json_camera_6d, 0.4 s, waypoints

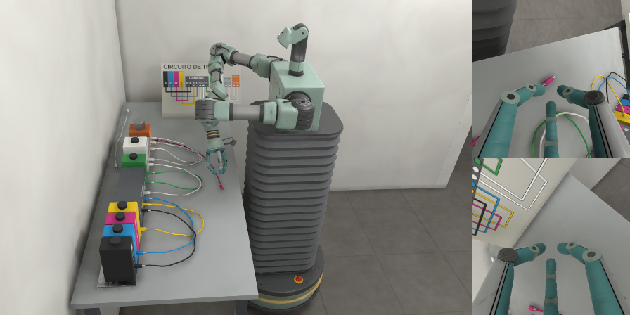R -148 -234 2246, -24 29 93, 22 95 -23, 23, tips 0 -19 146, 17 10 147, -17 10 146. L -76 61 1889, 17 98 -7, 27 -11 -96, 24, tips 0 20 147, 17 -10 147, -18 -10 147. Base. Camera 1181, 4 -83 -56
{"right": {"position": [-0.148, -0.234, 2.246], "rotation": [0.945, -0.148, 0.292, 0.221, 0.947, -0.234], "gripper": 0.023, "thumb": [0.000, -0.019, 0.146], "index": [0.017, 0.010, 0.147], "middle": [-0.017, 0.010, 0.146]}, "left": {"position": [-0.076, 0.061, 1.889], "rotation": [0.947, -0.147, 0.285, 0.270, -0.115, -0.956], "gripper": 0.024, "thumb": [0.000, 0.020, 0.147], "index": [0.017, -0.010, 0.147], "middle": [-0.018, -0.010, 0.147]}, "base": [0.000, 0.000, 0.000]}

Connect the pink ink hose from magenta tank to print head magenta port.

{"right": {"position": [-0.148, -0.233, 2.247], "rotation": [0.945, -0.148, 0.292, 0.221, 0.947, -0.235], "gripper": 0.024, "thumb": [0.000, -0.020, 0.146], "index": [0.018, 0.010, 0.147], "middle": [-0.017, 0.010, 0.146]}, "left": {"position": [-0.071, 0.117, 1.902], "rotation": [0.964, -0.109, 0.243, 0.231, -0.111, -0.967], "gripper": 0.024, "thumb": [0.000, 0.020, 0.146], "index": [0.017, -0.010, 0.147], "middle": [-0.018, -0.010, 0.147]}, "base": [0.000, 0.000, 0.000]}
